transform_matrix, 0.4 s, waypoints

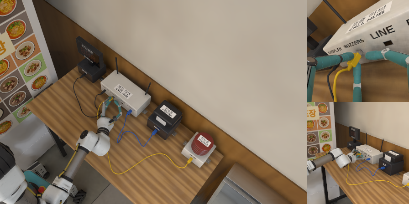R 611 -202 39, 89 39 -21, -3 -43 -90, 19, tips 0 -15 201, 19 12 196, -10 4 200. Base. Camera -1 -660 1335, 48 17 -86, 49 -86 10
matrix: 0.448 -0.026 0.894 0.611 -0.811 -0.432 0.395 -0.202 0.376 -0.902 -0.214 0.039; gripper: 0.019; thumb: 0.000 -0.015 0.201; index: 0.019 0.012 0.196; middle: -0.010 0.004 0.200
base: 0.000 0.000 0.000

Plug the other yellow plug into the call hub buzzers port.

matrix: 0.447 -0.027 0.894 0.615 -0.812 -0.432 0.393 -0.205 0.376 -0.901 -0.215 0.039; gripper: 0.004; thumb: 0.000 -0.009 0.199; middle: -0.002 -0.005 0.197
